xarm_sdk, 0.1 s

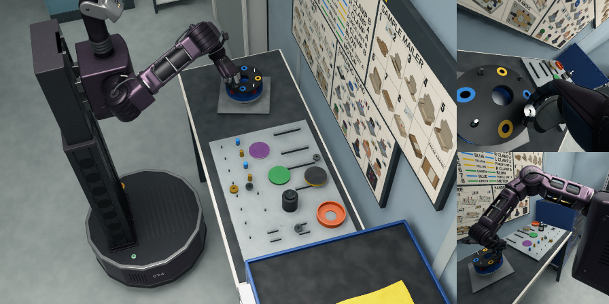R 463 57 119, 0 0 -100, 46 -89 0, 18, tips 12 23 105, 20 54 105, 5 54 105, -8 36 47, -18 35 43. Base. Camera 129 -1400 1577, 12 61 -78, 96 -28 -7
arm.set_servo_cartesian([463.2, 56.7, 119.2, 179.9, -0.3, 27.1])
arm.set_gripper_position(192)
arm.move_thumb(12.1, 22.8, 104.5)
arm.move_index(20.2, 53.6, 105.1)
arm.move_middle(5.5, 53.6, 104.6)
arm.move_ring(-8.2, 35.9, 46.9)
arm.move_little(-18.3, 35.1, 42.9)
base.move(0.0, 0.0, 0.0)

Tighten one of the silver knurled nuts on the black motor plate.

arm.set_servo_cartesian([463.7, 55.9, 119.4, 180.0, -0.2, 27.4])
arm.set_gripper_position(238)
arm.move_thumb(12.1, 19.8, 104.5)
arm.move_index(20.2, 56.6, 105.1)
arm.move_middle(5.5, 56.6, 104.6)
arm.move_ring(-8.2, 34.4, 47.2)
arm.move_little(-18.1, 35.1, 42.8)
base.move(-0.2, -0.1, 0.0)
